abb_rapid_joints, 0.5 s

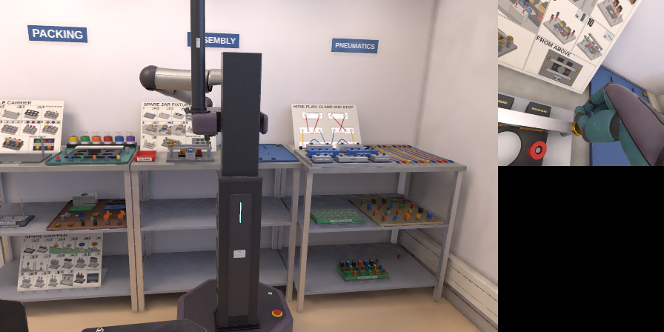R joints -76 88 -67 118 127 38 -43, 498 96 85, 1 1 -100, 95 -31 0, 0, tips 27 62 110, 16 58 123, 7 45 62, -11 43 56, -22 42 51. Torso joints 835. Base. Camera -1489 188 472, 96 -15 -25, -15 -99 3
MoveAbsJ [-75.6,88.3,-66.6,118.2,126.9,37.7,-43.0], vmax, fine, tool0;
g_MoveTo 0.0;
Set_thumb [26.8,61.9,110.3];
Set_index [16.2,57.6,122.9];
Set_middle [6.8,44.8,62.3];
Set_ring [-10.6,43.3,55.5];
Set_little [-22.0,42.0,50.8];
Set_torso [835.1];
Set_base [0.0,0.0,0.0];

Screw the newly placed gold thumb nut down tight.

MoveAbsJ [-75.2,82.7,-63.0,117.0,113.6,27.6,-26.8], vmax, fine, tool0;
Set_thumb [19.4,68.5,108.5];
Set_index [22.8,25.9,105.9];
Set_middle [6.7,44.9,62.4];
Set_ring [-10.8,43.7,55.3];
Set_little [-21.6,42.0,50.8];
Set_base [-0.1,-0.2,0.0];
